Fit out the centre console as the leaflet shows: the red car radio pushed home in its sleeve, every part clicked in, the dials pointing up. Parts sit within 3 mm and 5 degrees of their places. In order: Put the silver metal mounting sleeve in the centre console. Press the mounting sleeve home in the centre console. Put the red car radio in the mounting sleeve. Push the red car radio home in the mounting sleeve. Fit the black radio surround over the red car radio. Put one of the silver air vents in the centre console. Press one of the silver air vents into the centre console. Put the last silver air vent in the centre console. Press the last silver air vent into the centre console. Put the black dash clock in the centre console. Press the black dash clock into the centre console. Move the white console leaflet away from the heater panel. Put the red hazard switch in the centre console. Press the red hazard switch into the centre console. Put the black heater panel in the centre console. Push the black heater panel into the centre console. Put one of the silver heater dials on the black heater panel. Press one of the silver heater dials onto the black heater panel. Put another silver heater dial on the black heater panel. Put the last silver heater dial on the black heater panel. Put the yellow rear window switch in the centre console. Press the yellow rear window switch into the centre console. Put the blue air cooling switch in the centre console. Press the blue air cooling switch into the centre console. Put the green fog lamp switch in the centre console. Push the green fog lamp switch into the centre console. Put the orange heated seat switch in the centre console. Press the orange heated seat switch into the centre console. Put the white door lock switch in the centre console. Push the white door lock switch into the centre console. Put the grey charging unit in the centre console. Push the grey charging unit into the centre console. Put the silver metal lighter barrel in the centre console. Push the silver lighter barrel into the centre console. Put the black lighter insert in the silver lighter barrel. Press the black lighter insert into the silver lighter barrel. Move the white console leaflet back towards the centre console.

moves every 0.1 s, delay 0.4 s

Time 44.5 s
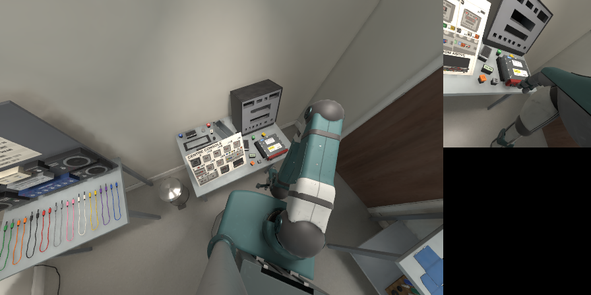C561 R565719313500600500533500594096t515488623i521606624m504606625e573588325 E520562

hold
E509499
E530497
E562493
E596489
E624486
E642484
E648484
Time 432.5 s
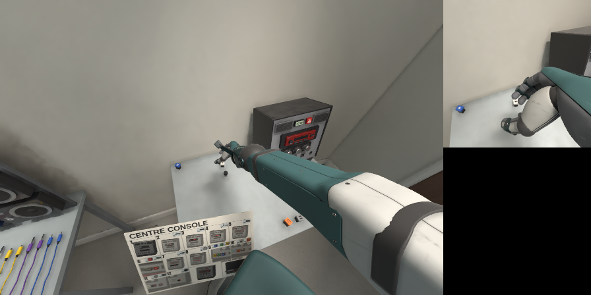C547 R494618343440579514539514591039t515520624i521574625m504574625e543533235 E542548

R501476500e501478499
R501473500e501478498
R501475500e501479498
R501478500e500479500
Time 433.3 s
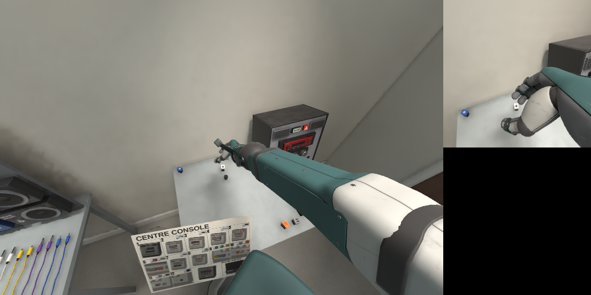C547 R494616343440579514539514591039t515520624i521574625m504574625e544534234 E542548

R500481500e500479501
R500487500e499481503
Re499489503
R500499500
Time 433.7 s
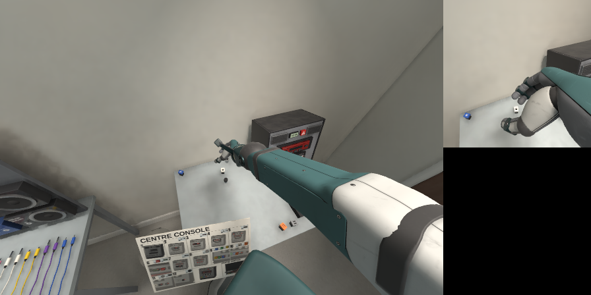C547 R494617343440579514539514591039t515520624i521574625m504574625e544534234 E542548

hold
hold
hold
R492520509494500499500
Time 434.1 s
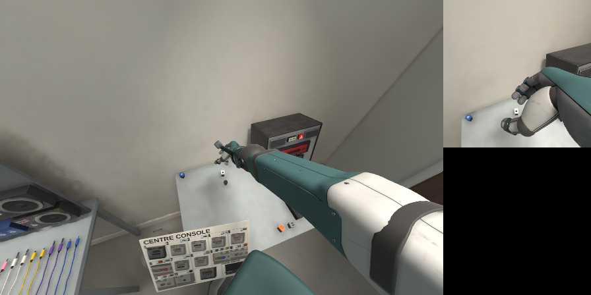C547 R494619343440579514539514591039t515520624i521574625m504574625e543533235 E542548

R483541518488500498500
R477551524487500497500
R476549525490499497500
R475547523494497498500
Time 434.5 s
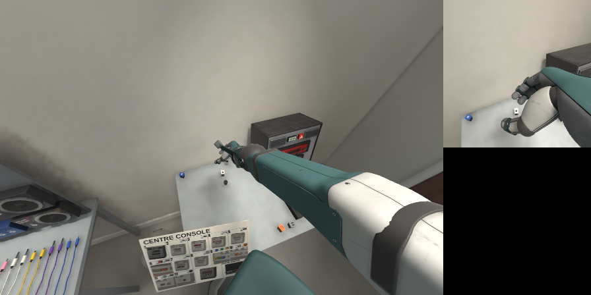C547 R494619343440579513539515591039t515520624i521574625m504574625e543533235 E542548

R473547523497496498500
R471547524499495498500
R470545523501494498500
R469544521502493499500
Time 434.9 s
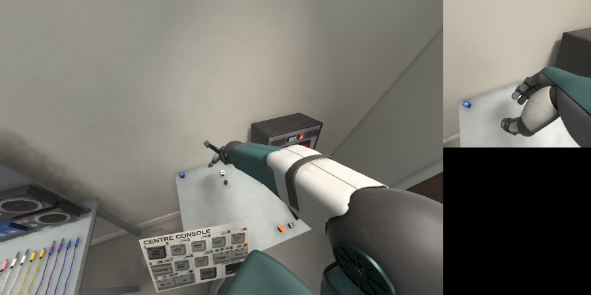C547 R484640352444583499539528587039t515520624i521574625m504574625e535539256 E542548

R467544520503493499500
R466543520504492499500
R466541519505492499500
R466538520505494500500
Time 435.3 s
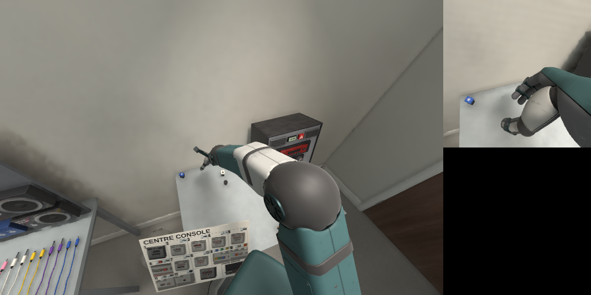C547 R472660362447584492533529590039t515520624i521574625m504574625e524552273 E542548

R466538522504496501500
R467540524505497503500
R468541523505499504500
R473536519505500505500
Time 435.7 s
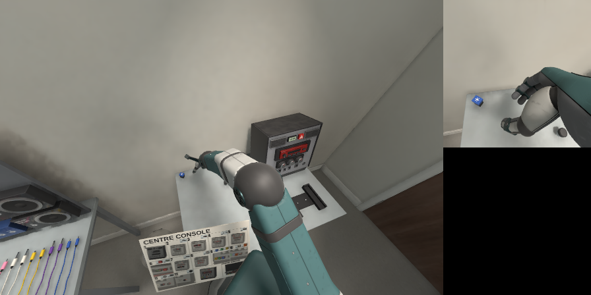C547 R457678370449586490523524594039t515520624i521574625m504574625e514569285 E542548

R478531515505501505500
R484524510504501505500
R488518507503501504500
R492512505503501504500
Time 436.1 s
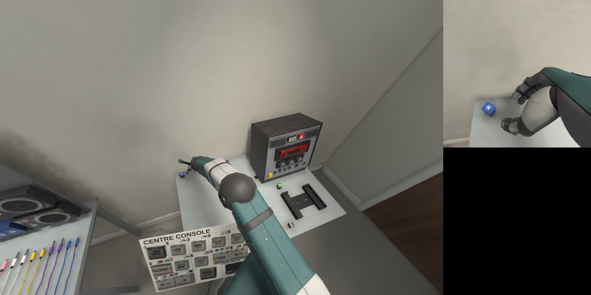C547 R443695379447584492519521596039t515520624i521574625m504574625e506591293 E542548

R495508504502501503500
R497505503502501502500
R498504501
hold
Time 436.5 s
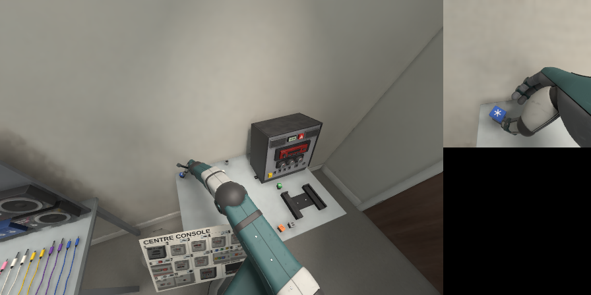C547 R436705383442582496519517597039t515520624i521574625m504574625e503607295 E542548

hold
hold
hold
hold
